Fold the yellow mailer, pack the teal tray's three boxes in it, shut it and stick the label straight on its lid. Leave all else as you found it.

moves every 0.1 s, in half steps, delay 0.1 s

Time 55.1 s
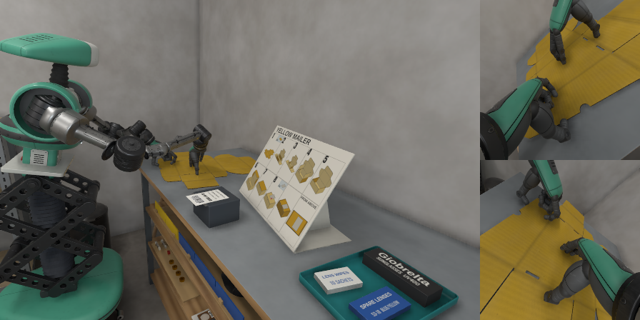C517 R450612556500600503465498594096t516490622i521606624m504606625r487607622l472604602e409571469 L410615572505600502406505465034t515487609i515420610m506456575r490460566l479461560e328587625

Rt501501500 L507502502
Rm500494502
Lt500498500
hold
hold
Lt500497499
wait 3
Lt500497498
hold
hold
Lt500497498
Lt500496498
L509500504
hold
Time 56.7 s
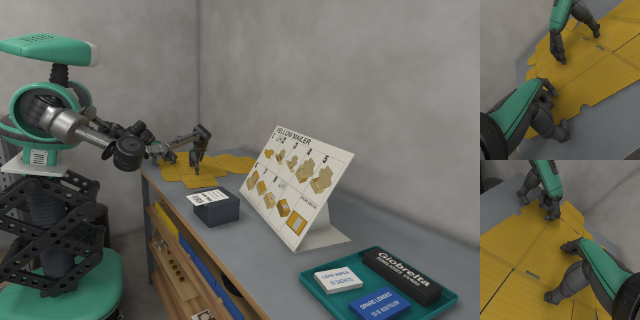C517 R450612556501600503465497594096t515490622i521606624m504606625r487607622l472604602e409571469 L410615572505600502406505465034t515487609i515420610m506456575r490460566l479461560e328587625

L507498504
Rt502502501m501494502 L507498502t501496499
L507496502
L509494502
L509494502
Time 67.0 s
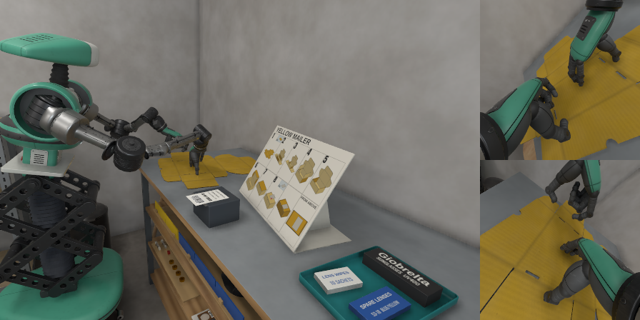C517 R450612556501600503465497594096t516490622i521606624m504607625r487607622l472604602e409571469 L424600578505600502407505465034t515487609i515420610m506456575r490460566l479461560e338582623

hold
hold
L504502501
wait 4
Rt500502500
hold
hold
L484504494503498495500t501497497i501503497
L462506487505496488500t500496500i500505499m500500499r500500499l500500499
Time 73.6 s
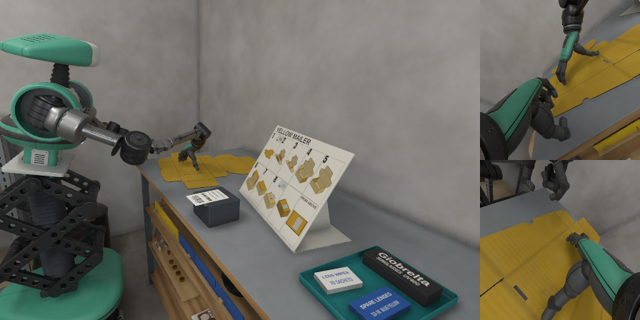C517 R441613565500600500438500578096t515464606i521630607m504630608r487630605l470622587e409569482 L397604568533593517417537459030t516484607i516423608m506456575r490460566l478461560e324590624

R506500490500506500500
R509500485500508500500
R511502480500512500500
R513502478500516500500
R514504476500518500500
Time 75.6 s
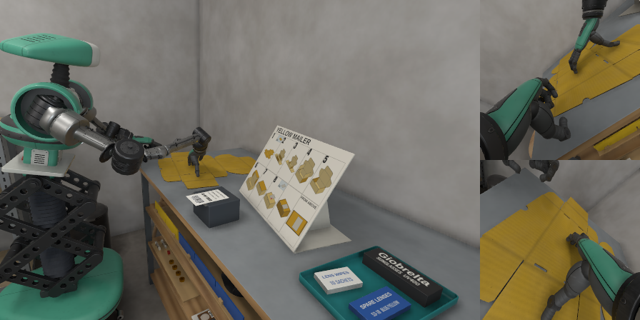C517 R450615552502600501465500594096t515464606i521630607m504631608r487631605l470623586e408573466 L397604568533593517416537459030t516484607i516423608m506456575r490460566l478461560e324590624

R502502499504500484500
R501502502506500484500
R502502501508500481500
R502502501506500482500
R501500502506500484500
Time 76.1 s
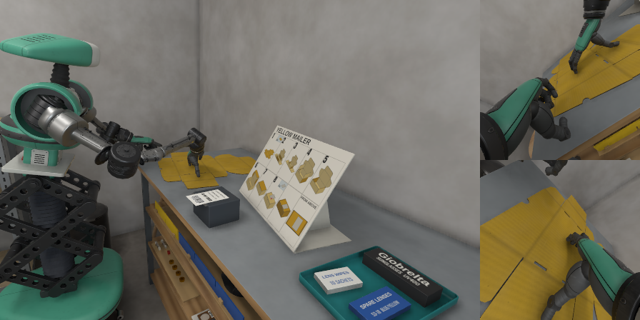C517 R451615552513599505465500594096t515464606i521630607m504631608r487631605l470623585e406575461 L397604568533593516416537459030t516484607i516423608m506456575r490460566l478461560e324590624

R501502502505500488500
R501502502504500491500
R502502501502500493500
hold
hold
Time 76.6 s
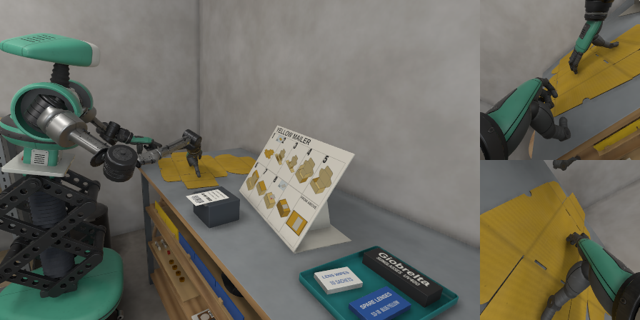C517 R452616553525596509465500594096t515464606i521630607m504631608r487631605l470624585e405576458 L397604568533593517416537459030t516484607i516423608m506456575r490460566l478461560e324590624

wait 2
R500504500
R502508499
R502510499
R502510499i500499501
Rt500500501
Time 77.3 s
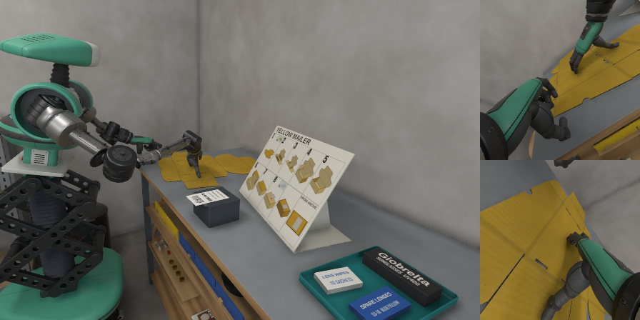C517 R452617553525596510465499594096t515464605i521631606m504631608r487631605l470624585e404576458 L397604568533593517417537459030t516484607i516423608m506456575r490460566l478461560e324590624

hold
Ri500498502
hold
R502510501i500497502
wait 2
Rt499501501i500497503
Ri500496503
hold
R500510500
R499510502499498498500
R497510505499496498500
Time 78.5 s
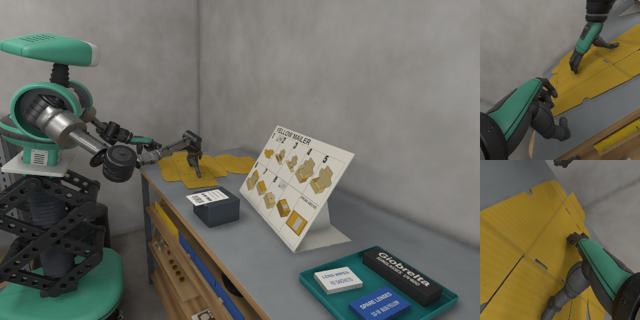C517 R452617553525596510465499594096t515463606i521631606m504631608r487631605l470624585e404576458 L397604568533593517417537459030t516484607i516423608m506456575r490460566l478461560e324590624

R496510507498494501500i501496503
R494510510498492501500t499501502
R491510513498490501500
R489510515498488501500i504498502
R488510516498488501500t500501501
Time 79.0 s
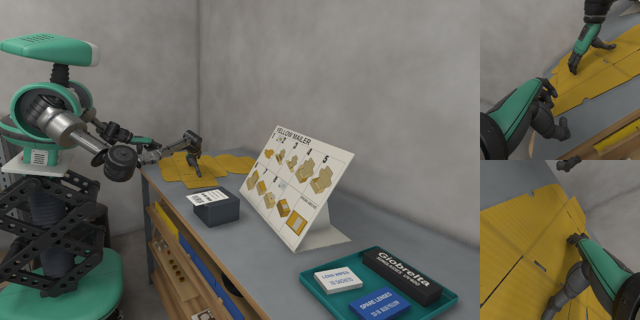C517 R451616555525596512460499592096t514463607i518628608m504631608r487631605l470624585e405576460 L397604568533593517417537459030t516484607i516423608m506456575r490460566l478461560e324590624

R488510516498488501500i505499501
R488510516498486501500i505499501
R488510516498486499500t501501501i505499501
R489510513498488499500t501501501i505499501
R489510513498488501500
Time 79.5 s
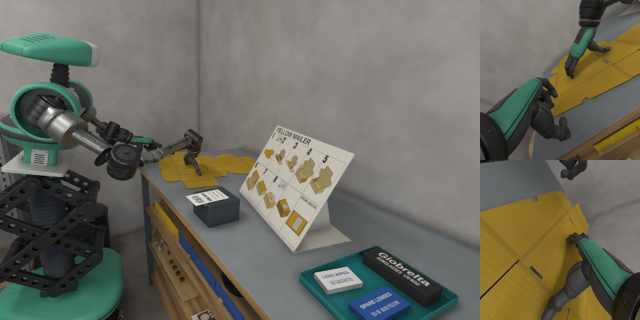C517 R449616558524596515451499587096t514464606i520629607m504631608r487631605l470624585e405576463 L397604568533593517417537459030t516484607i516423608m506456575r490460566l478461560e324590624

R487508514498488501500t501501501
R487508514498488499500
R488510516498486499500t501501501i504499501
R489510513498488501500
R490508511498490501500
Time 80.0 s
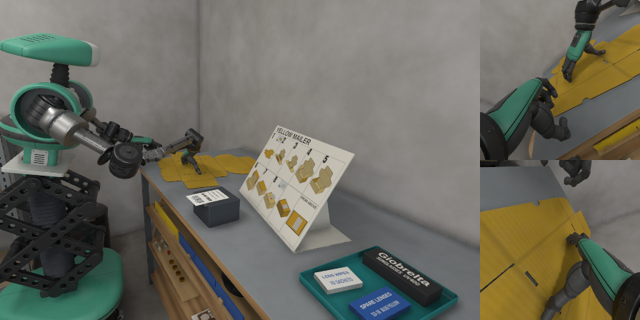C517 R446616561523596517443499582096t515463606i521630607m504631608r487631605l470624585e406576467 L397604568533593517417537459030t516484607i516423608m506456575r490460566l478461560e324590624

R492508510498492499500
R492508508498492499500
R493510506
Ri503498502
Ri502498502
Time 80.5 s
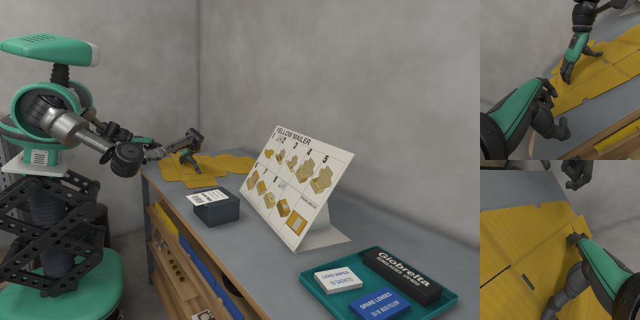C517 R445616563521596518439499579096t515463606i522630607m504631608r487631605l470624585e406576469 L397604568533593517417537459030t516484607i516423608m506456575r490460566l478461560e324590624

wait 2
Rt500502501 Lt500500501i500499502
Ri502498502 Lt502504508i500493510m500499511r500500504
Lt502513515i502483516m499491531r499499525l501503513
Ri501497502 Lt498523514i504478513m498462546r497475550l499491538
Lt499523508i504484507m498441538r497446550l494459547
Lt499514502i504493502m499448518r498437529l492437529
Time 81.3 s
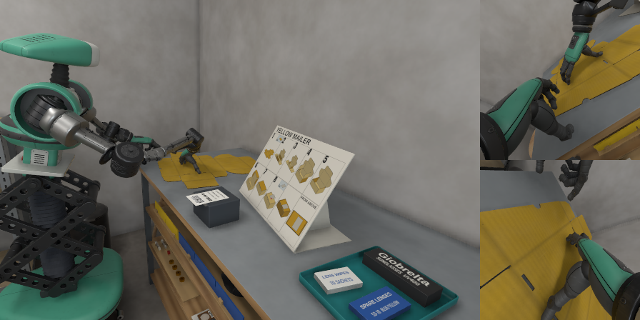C517 R445616563521596518438499579096t515463605i522630607m504631608r487631605l470624585e406576469 L397604568533593517416537459069t516502623i518401624m505435617r489450606l479460588e324590624

Lt500506500i502496500m500475502r500463508
Lt499502499m500490499r501483498l499475494
Rt500502502 Lr500492498l500489495
Lm500497500e492510494
Lt500501500l500497498e473532476
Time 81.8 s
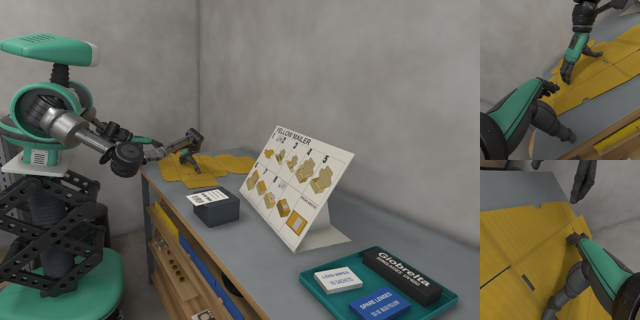C517 R445616563521596518438499579096t515463606i521630607m504631608r487631605l470624585e406576469 L397604568533593517417537459096t515512623i521396625m504394625r488395622l472398603e324590624

Ll500499499e459548461
Le452552450
Le450550445
Le449546441
Le448542435
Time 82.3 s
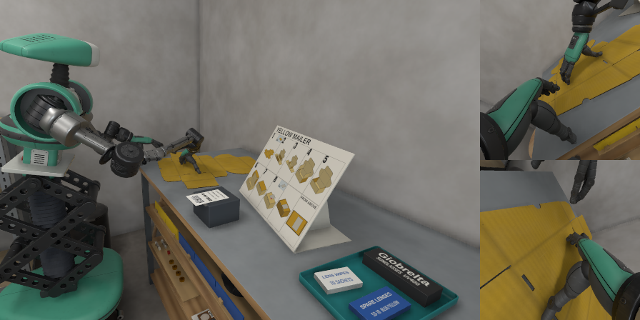C517 R445616563521596518438499579096t515463606i521630607m504631608r487631605l470624585e406576469 L397604568533593516416536459096t515512623i521396625m504394625r487393621l472396602e314601614

Rt501503503 Le448538429
Le449534422
Le450528418
Le451522414
Ri501497502 Le452514409
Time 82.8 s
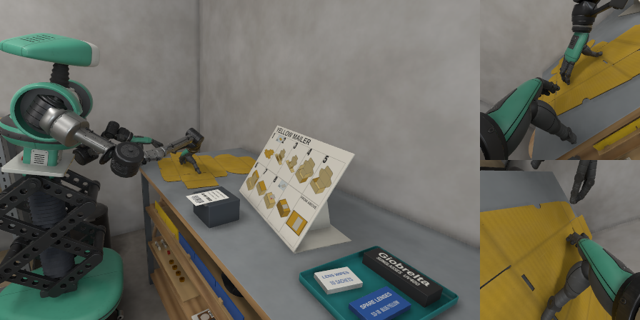C517 R445616563521596518438499579096t515463606i521630607m504631608r487631605l470624585e406576469 L397604568533593516416536459096t515512623i521396625m504394625r487393621l472396602e301610595

R501508502 L501500502t500498501i500502501m500502500r500503500l500501501e456508412
R501506502 L503496512499502498500t500493501i500508500m500508500r500508500l500505503
R500502500 L507490525499506498500t500488501i500512500m500512500r500512500l501509505e504500522
R501496502 L512480540500510500500t500486501i500511500m500512500r500512500l501507504
R501490502 L517472549500514500500i500504500m500511500r500511500l501506503
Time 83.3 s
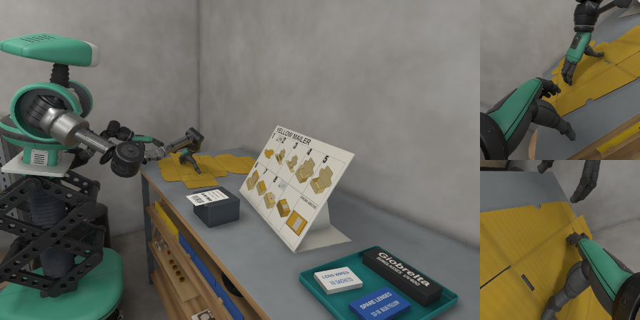C517 R444616563521596517438499579096t515464607i521629607m504631608r487631605l470624585e406576469 L398603571534593515415537462085t515505624i521406625m504403625r487403621l472402606e294612582

R500482500t500502501 L520468563500518500500i500504500m500505500r500505500e514494538
R500476500t500499499i499501500 L522466577499522498500t500501499i500502500m500501500r500503500l500505502
R500478500501500498500t499498498i499502498 L518472586501524496500t500494500i500510500m500504500
R498484501503500497500i499502498 L510480586500526494500t500503499i500501500m500502500
R496490499505502495500 L503490584499528488500t500500499m500501500
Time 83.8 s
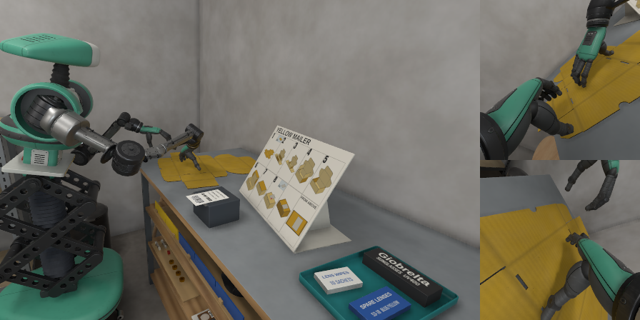C517 R445612564522596518438500579096t515465607i521629608m504631608r487631605l470624585e407575469 L403595590537592509410538478066t515494626i521415625m504412625r487411621l473409609e297610594

R492494500504502493500 L496498582500528484500
R490496501504502493500 L493502583499526480500i500501500m500501500
R488496501505502495500 L489504585499526480500t500484500i500509500m500505500e427454552
R486496504504502493500 L489504584499526480500t500498500i500499500m500499500
R484498502504502493500 L488506580499526480500i500497500m500498500
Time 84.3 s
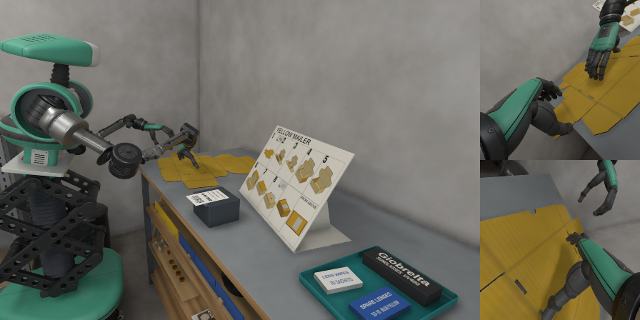C517 R443610564528594521440500580096t515464606i521629607m504631608r487631605l470624585e406576465 L402595611551586498414551500058t515489625i521417625m504415625r487411621l473410609e281601611

R480498503504502493500 L489506575496526478500e456438553
R476496504504502493500 L488506571497526480500
R474496505504502493500 L487506563497524480500
R474498505505502495500 L487506553494524479500
R474500505505500495500 L487510545492524475500
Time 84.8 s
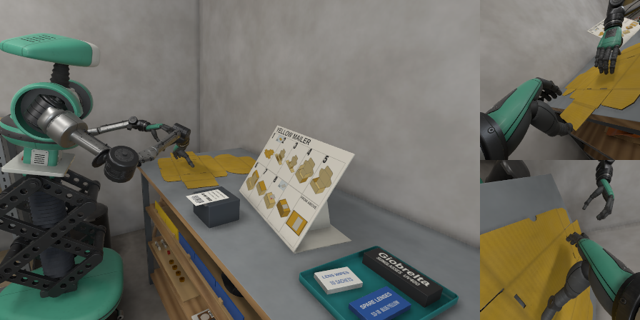C517 R437609565535591524441501581096t515464606i521629607m504631608r487631605l470624585e404578461 L399596629564575484427566517067t515494624i521412625m504412625r487411621l473410609e272589621

R474500505505500495500 L488514540490522476500
R474500505505502495500 L487518538490522476500
R472500505505502495500 L487520537490522476500
R472500505503502495500 L488524532488522476500
R474500505503500495500 L489526528488522478500
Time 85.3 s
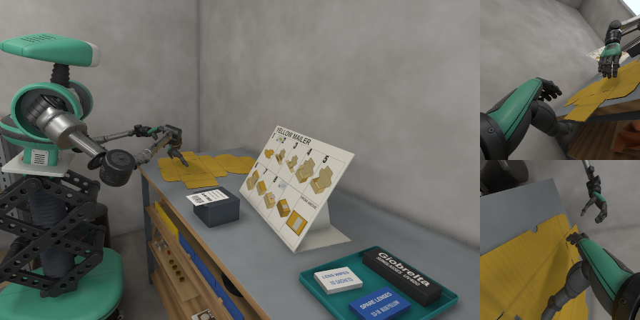C517 R431609567540588527442500582096t515464606i521629607m504631608r487631605l470624585e402580458 L396599639574557464448582523067t515494624i521412625m504412625r487411621l473410609e283599615

R474498505503500495500 L491528523488522478500
R474500505503500495500 L492532519490520478500
R476500504503502497500 L495538512488518478500
R477500506503502497500 L499544502486516477500
R475498507503502495500 L505550488484512477500
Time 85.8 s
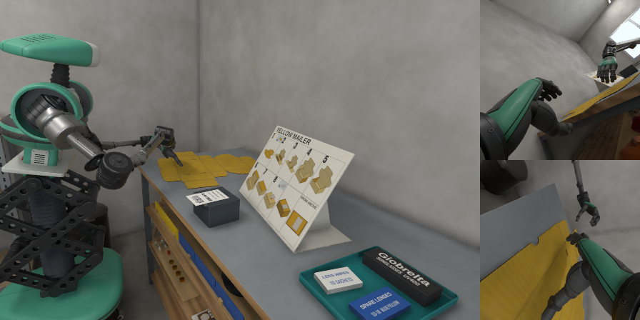C517 R424609568543585529443500582096t515464606i521629607m504631608r487631605l470624585e400581456 L394607643575536445471593521067t515494624i521412625m504412625r487411621l473410609e297601616

R474498505503500495500 L514552474484510479500
R476498502503500495500 L536538456488506487500
R476500504 L560518443
R478502504501502498500 L564506444e526506481
R481500505503502497500 L555500457
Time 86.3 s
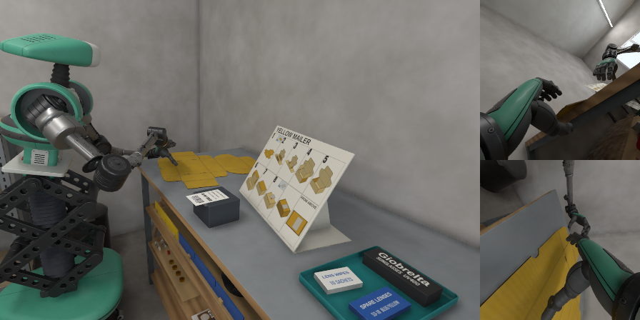C517 R418609569546583531444501583096t515464606i521629607m504631608r487631605l470624585e399583455 L403616633576520438484598513067t515494624i521412625m504412625r487411621l473410609e312602612

R485500504 L539500469
R488500503 L529500476
R494500502 L515500488
L505500495
L500500500
